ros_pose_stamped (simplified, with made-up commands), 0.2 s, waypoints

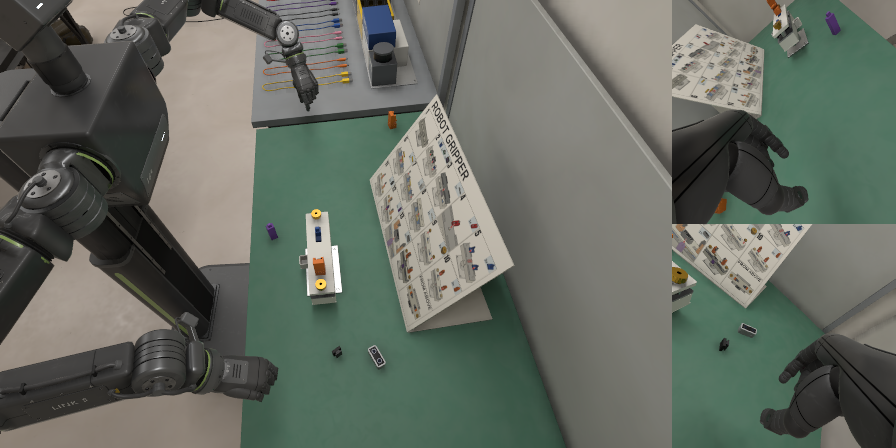R 357 -441 203, 0 0 -100, 100 1 0, 19, tips 13 17 104, 13 62 105, 5 37 62, -9 34 55, -18 32 50. L 406 402 121, 0 0 -100, -43 90 0, 21, tips 13 -16 105, 13 -63 105, 5 -36 63, -8 -34 56, -18 -33 50. Base. Camera 538 -598 912, -4 56 -83, 100 -2 -7
right_pose: {position: {x: 0.3566, y: -0.4411, z: 0.2028}, orientation: {x: 0.703, y: 0.711, z: -0.001, w: 0.002}}
right_gripper: {position: 0.0195}
right_thumb: {thumb_x: 0.0130, thumb_y: 0.0171, thumb_z: 0.1043}
right_index: {index_x: 0.0128, index_y: 0.0617, index_z: 0.1054}
right_middle: {middle_x: 0.0054, middle_y: 0.0366, middle_z: 0.0623}
right_ring: {ring_x: -0.0085, ring_y: 0.0343, ring_z: 0.0552}
right_little: {little_x: -0.0181, little_y: 0.0324, little_z: 0.0499}
left_pose: {position: {x: 0.4055, y: 0.4017, z: 0.1214}, orientation: {x: -0.219, y: 0.976, z: 0.000, w: 0.001}}
left_gripper: {position: 0.0214}
left_thumb: {thumb_x: 0.0125, thumb_y: -0.0157, thumb_z: 0.1045}
left_index: {index_x: 0.0130, index_y: -0.0630, index_z: 0.1053}
left_middle: {middle_x: 0.0053, middle_y: -0.0364, middle_z: 0.0626}
left_ring: {ring_x: -0.0083, ring_y: -0.0336, ring_z: 0.0557}
left_little: {little_x: -0.0180, little_y: -0.0327, little_z: 0.0504}
base: {forward: 0.0000, left: 0.0000, turn_left: 0.000}

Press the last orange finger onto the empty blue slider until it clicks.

right_pose: {position: {x: 0.3578, y: -0.4410, z: 0.2024}, orientation: {x: 0.703, y: 0.711, z: -0.002, w: 0.002}}
right_gripper: {position: 0.0193}
right_thumb: {thumb_x: 0.0129, thumb_y: 0.0174, thumb_z: 0.1041}
right_index: {index_x: 0.0128, index_y: 0.0615, index_z: 0.1054}
right_middle: {middle_x: 0.0053, middle_y: 0.0361, middle_z: 0.0619}
right_little: {little_x: -0.0179, little_y: 0.0324, little_z: 0.0498}
left_pose: {position: {x: 0.4066, y: 0.4019, z: 0.1209}, orientation: {x: -0.219, y: 0.976, z: 0.000, w: 0.000}}
left_gripper: {position: 0.0219}
left_thumb: {thumb_x: 0.0129, thumb_y: -0.0149, thumb_z: 0.1046}
left_index: {index_x: 0.0129, index_y: -0.0632, index_z: 0.1053}
left_middle: {middle_x: 0.0050, middle_y: -0.0365, middle_z: 0.0630}
left_ring: {ring_x: -0.0083, ring_y: -0.0336, ring_z: 0.0562}
left_little: {little_x: -0.0176, little_y: -0.0330, little_z: 0.0507}
base: {forward: 0.0522, left: 0.0165, turn_left: -0.025}
